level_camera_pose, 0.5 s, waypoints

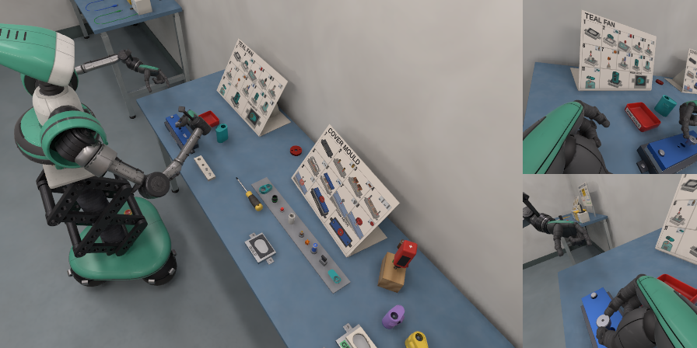R -367 1148 1240, -74 65 17, 21 -2 98, 7, tips 16 31 124, 16 62 126, 7 45 62, -11 43 56, -22 42 51. L -492 1114 1461, 36 58 -73, -90 0 -44, 51, tips 16 -1 125, 15 -92 126, 6 -43 74, -10 -40 66, -21 -39 59. Base. Camera 1237, 1 77 63, 100 -1 0
R408787560426565517521498598007t500500500i500500500m500500500r500500500l500500500 L377779615536558427410500456051t500500500i500500500m500500500r500500500l500500500 B500500500

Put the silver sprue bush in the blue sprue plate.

R409788560424561523521490597000t502514496i502486496l501499500 L377778615536558427410500456052
